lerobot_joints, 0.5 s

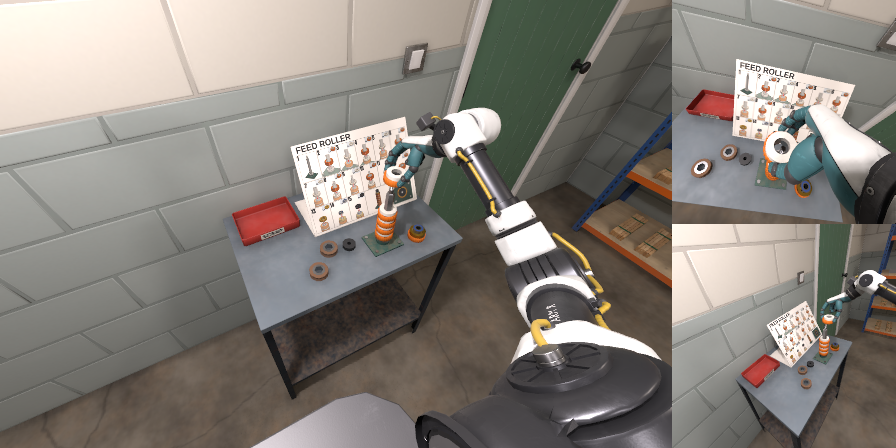R joints 26 50 89 63 -74 20, 541 -450 289, 8 42 -90, 98 -19 0, 50, tips 15 14 124, 24 79 125, 6 79 125, -10 42 56, -22 42 51. Torso joints 430. Base. Head -26 46. Camera 65 -42 753, 61 -30 -73, -45 -90 0
{"j1.pos": 26.1, "j2.pos": 49.6, "j3.pos": 89.2, "j4.pos": 62.7, "j5.pos": -73.5, "j6.pos": 20.2, "grip.pos": 52, "thumb_x.pos": 15.2, "thumb_y.pos": 14.2, "thumb_z.pos": 124.5, "index_x.pos": 24.4, "index_y.pos": 78.6, "index_z.pos": 125.4, "middle_x.pos": 6.3, "middle_y.pos": 79.2, "middle_z.pos": 125.1, "ring_x.pos": -9.7, "ring_y.pos": 42.1, "ring_z.pos": 56.2, "little_x.pos": -21.9, "little_y.pos": 42.0, "little_z.pos": 50.9, "t1.pos": 430.2, "forward.pos": 0.0, "left.pos": 0.0, "turn_left.pos": 0.0, "pan.pos": -26.5, "tilt.pos": 46.5}

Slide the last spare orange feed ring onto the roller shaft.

{"j1.pos": 30.2, "j2.pos": 50.4, "j3.pos": 78.3, "j4.pos": 63.9, "j5.pos": -72.0, "j6.pos": 13.3, "grip.pos": 37, "thumb_x.pos": 19.3, "thumb_y.pos": 59.5, "thumb_z.pos": 108.4, "index_x.pos": 21.9, "index_y.pos": 53.7, "index_z.pos": 119.5, "middle_x.pos": 5.9, "middle_y.pos": 56.0, "middle_z.pos": 118.0, "ring_x.pos": -9.8, "ring_y.pos": 42.3, "ring_z.pos": 56.1, "little_x.pos": -21.3, "little_y.pos": 41.1, "little_z.pos": 51.4, "t1.pos": 430.2, "forward.pos": 0.1, "left.pos": -0.2, "turn_left.pos": 0.0, "pan.pos": -26.5, "tilt.pos": 46.5}
